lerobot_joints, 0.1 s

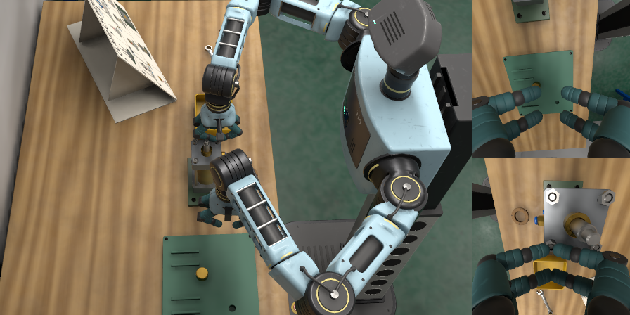R joints 95 32 -92 107 -86 89 -107, 429 -74 151, 0 0 -100, 100 3 0, 3, tips 19 -9 109, 19 10 109, -19 6 107, -19 -6 107. L joints 89 54 -77 116 -85 101 -123, 418 188 195, 0 0 -100, -99 11 0, 22, tips 19 19 109, 19 -19 109, -19 -19 109, -19 19 109. Torso joints 745. Base. Camera 497 816 1447, -7 -54 -84, -100 6 5
{"right_j1.pos": 94.8, "right_j2.pos": 32.3, "right_j3.pos": -91.9, "right_j4.pos": 106.7, "right_j5.pos": -86.2, "right_j6.pos": 89.5, "right_j7.pos": -107.2, "right_grip.pos": 3, "right_thumb_x.pos": 18.6, "right_thumb_y.pos": -9.4, "right_thumb_z.pos": 109.2, "right_index_x.pos": 18.6, "right_index_y.pos": 9.8, "right_index_z.pos": 109.1, "right_middle_x.pos": -18.6, "right_middle_y.pos": 5.9, "right_middle_z.pos": 107.2, "right_ring_x.pos": -18.6, "right_ring_y.pos": -5.5, "right_ring_z.pos": 107.5, "left_j1.pos": 88.8, "left_j2.pos": 53.7, "left_j3.pos": -77.0, "left_j4.pos": 116.3, "left_j5.pos": -85.2, "left_j6.pos": 101.1, "left_j7.pos": -123.2, "left_grip.pos": 20, "left_thumb_x.pos": 18.6, "left_thumb_y.pos": 18.9, "left_thumb_z.pos": 108.9, "left_index_x.pos": 18.6, "left_index_y.pos": -19.1, "left_index_z.pos": 109.1, "left_middle_x.pos": -18.6, "left_middle_y.pos": -19.0, "left_middle_z.pos": 109.1, "left_ring_x.pos": -18.6, "left_ring_y.pos": 19.0, "left_ring_z.pos": 109.1, "t1.pos": 744.9, "forward.pos": 0.0, "left.pos": 0.0, "turn_left.pos": 0.0}

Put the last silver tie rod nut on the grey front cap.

{"right_j1.pos": 94.9, "right_j2.pos": 32.6, "right_j3.pos": -92.2, "right_j4.pos": 108.0, "right_j5.pos": -86.1, "right_j6.pos": 89.2, "right_j7.pos": -80.8, "right_grip.pos": 0, "right_thumb_x.pos": 18.6, "right_thumb_y.pos": -4.3, "right_thumb_z.pos": 106.0, "right_index_x.pos": 18.6, "right_index_y.pos": 1.0, "right_index_z.pos": 102.2, "right_middle_x.pos": -18.6, "right_middle_y.pos": 1.1, "right_middle_z.pos": 103.6, "right_ring_x.pos": -18.6, "right_ring_y.pos": -0.6, "right_ring_z.pos": 103.6, "left_j1.pos": 88.8, "left_j2.pos": 53.6, "left_j3.pos": -77.0, "left_j4.pos": 116.1, "left_j5.pos": -85.2, "left_j6.pos": 101.1, "left_j7.pos": -123.3, "left_grip.pos": 20, "left_thumb_x.pos": 18.5, "left_thumb_y.pos": 18.8, "left_thumb_z.pos": 108.9, "left_index_x.pos": 18.6, "left_index_y.pos": -19.5, "left_index_z.pos": 108.8, "left_middle_x.pos": -18.6, "left_middle_y.pos": -19.0, "left_middle_z.pos": 109.0, "left_ring_x.pos": -18.6, "left_ring_y.pos": 18.6, "left_ring_z.pos": 108.9, "t1.pos": 744.7, "forward.pos": 0.0, "left.pos": 0.0, "turn_left.pos": 0.0}
